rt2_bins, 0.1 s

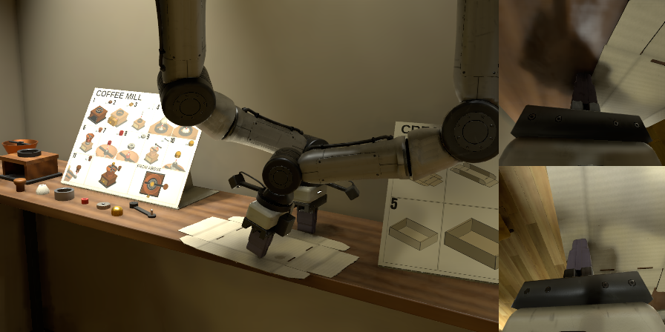R 167 85 28, 22 22 -95, 72 -69 1, 0. L 307 -61 12, 0 -1 -100, -72 70 0, 0. Base. Camera -807 314 440, 95 -20 -24, -20 -98 2

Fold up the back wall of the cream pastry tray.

0 133 124 126 126 130 128 255 128 128 128 128 128 128 255 128 128 128
